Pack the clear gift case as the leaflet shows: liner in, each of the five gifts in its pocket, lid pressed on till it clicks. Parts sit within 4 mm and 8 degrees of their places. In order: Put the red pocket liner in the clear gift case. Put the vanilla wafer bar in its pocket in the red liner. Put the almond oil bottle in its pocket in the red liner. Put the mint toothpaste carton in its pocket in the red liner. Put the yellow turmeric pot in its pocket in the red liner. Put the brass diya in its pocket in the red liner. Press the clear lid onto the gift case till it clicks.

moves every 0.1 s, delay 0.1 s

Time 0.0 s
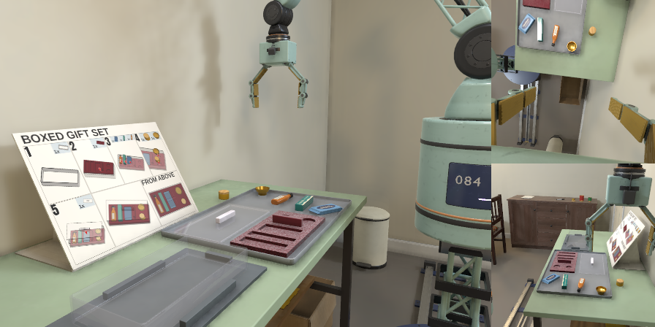C510 R528506608500600500413500549176e590331565

hold
B495500500
B483500500
B468499500
B458499500
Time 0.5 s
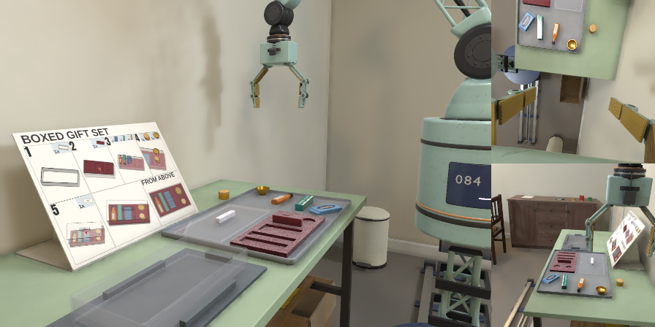C510 R529506612500600501413500550176e591331567

B459500500
B470500500
hold
hold
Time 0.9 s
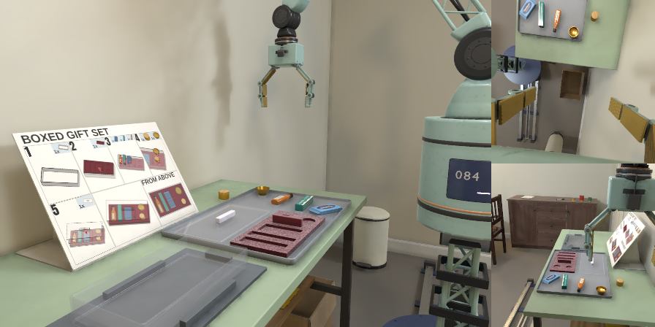C510 R537506626500600500413500550176e599331581

hold
hold
hold
hold
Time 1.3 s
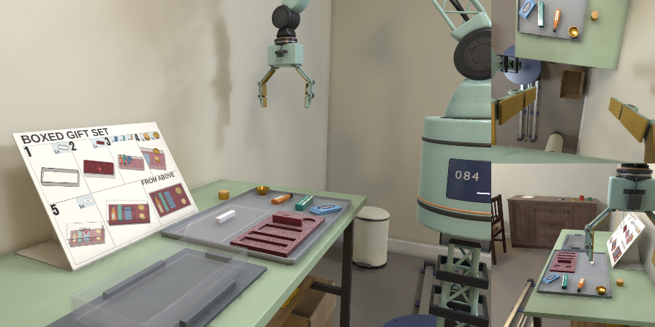C510 R536506625500600500413500549176e598331581

R499502493500502500460
R499505485500505500460
R498509473500508500460
R497511464500510500460
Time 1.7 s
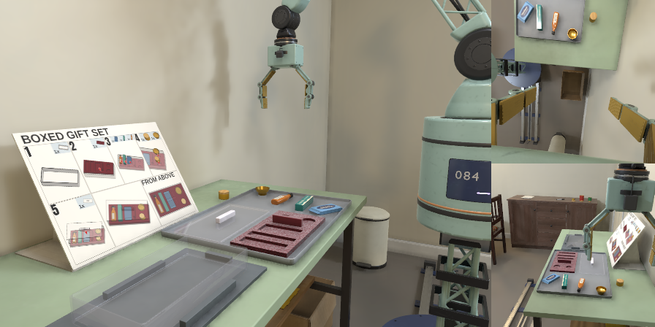C510 R536507620500600500416500554170e598331580

R496514455500513500460
R496516448500515500460
R496517445499516500460
R495517444499516500460
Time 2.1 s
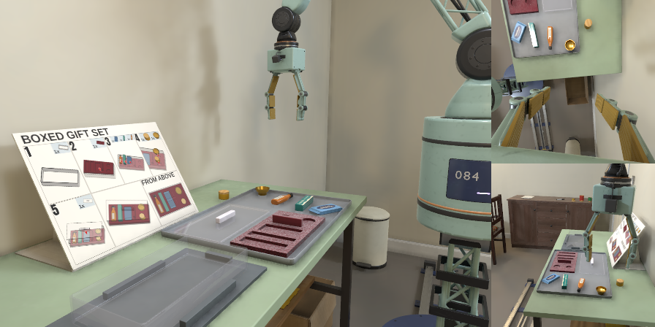C510 R535513601500600501428499569113e593331571

R495517445498516501460
R495517445498516501460
R496517445498516500460
R495517444498516500466
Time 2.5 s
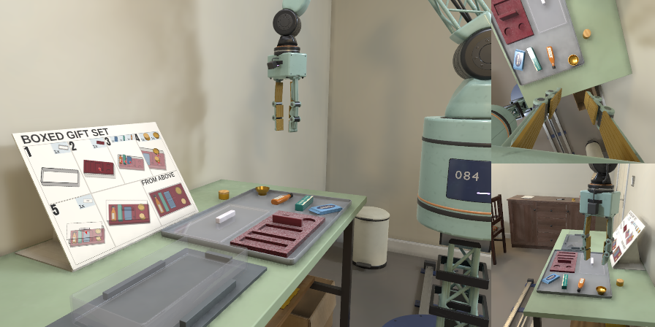C510 R533520578500600502446498584055e586332560

R495518444498516500500
R495518445498516501500
R495518444498516501500
R496517445497516501500
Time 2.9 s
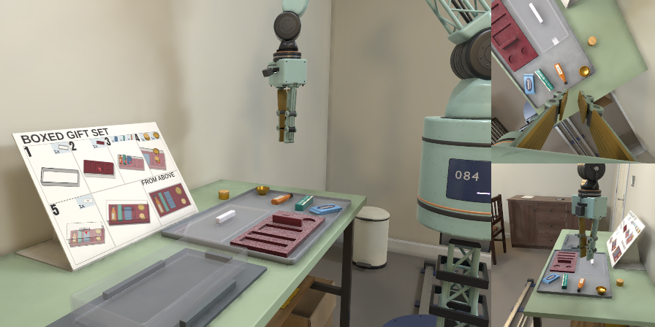C510 R531528555500600502468498595028e578335547

R496517445497516500500
R495518445497516500500
R495518444498516500500
R495518444498516501500
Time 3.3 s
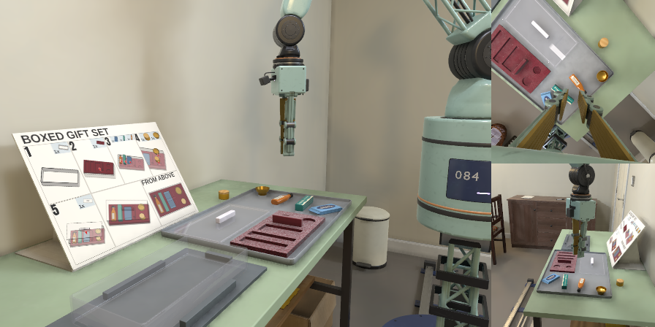C510 R529535532501600502491498600028e571339533

R494517444498516501500
R495518444497516501500
R495518444497516501500
R495518445498516500500
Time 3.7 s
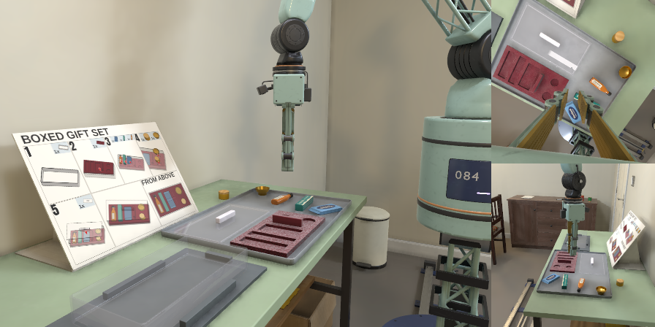C510 R527542509500600502515498599028e565345515

R495519445498515500500
R495521448497515500500
R496523454497514501500
R496524462498513501500
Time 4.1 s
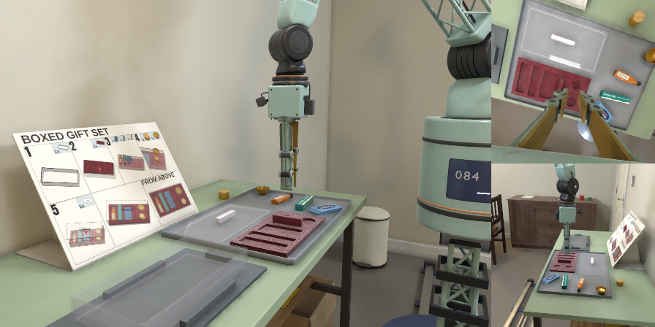C510 R526551487501600502536498593028e560352498

R497523472498510501500
R498521482498507501500
R499517492498504500500
R500513496
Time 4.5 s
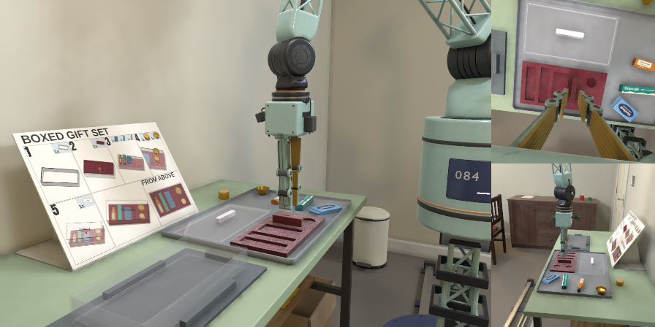C510 R525560477500600502549498587028e555361487

hold
R500502500
R499500501499500501500
hold
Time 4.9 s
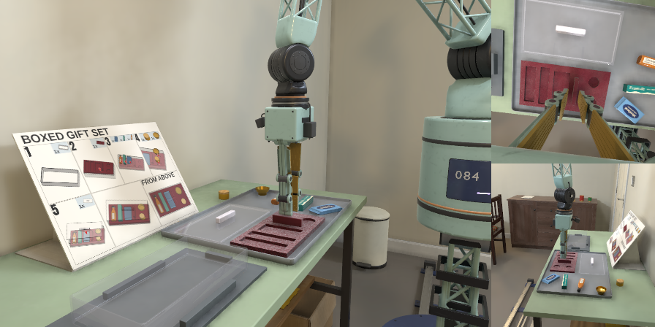C510 R525562477500600501549499587028e553364487

R500500500
R500500500
R499503503
R498507507500499500500
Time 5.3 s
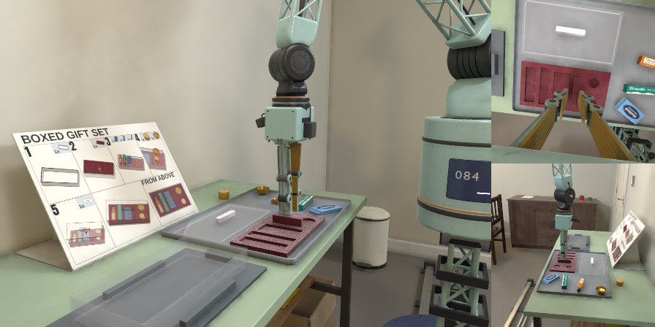C510 R524562477500600500549500587028e553363487

R499511506
R499513503
R500513500
R500511500
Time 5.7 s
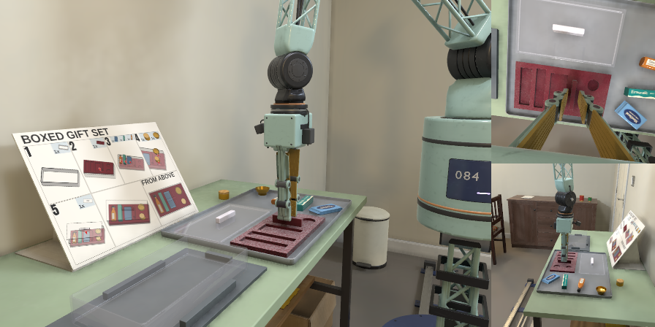C510 R524567479500600500548500588028e550367488

R500507500
R500504500
hold
hold
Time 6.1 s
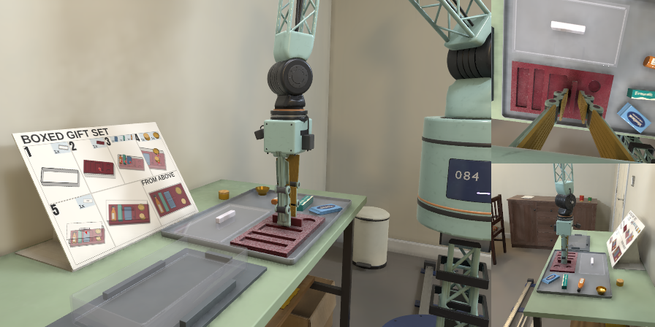C510 R524570479500600500548500588028e548370487

R500500500500500500472
hold
hold
hold
hold
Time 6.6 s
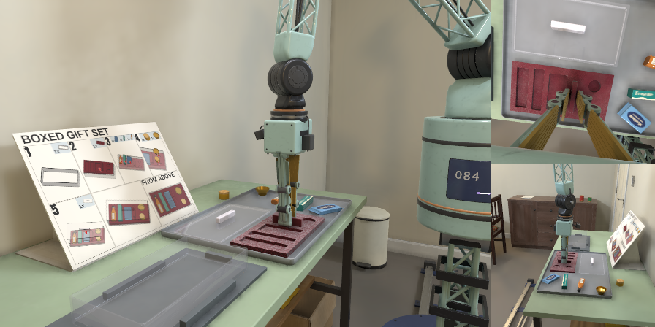C510 R524570479500600500548500588014e548370487

hold
hold
hold
R500492500
R500483500
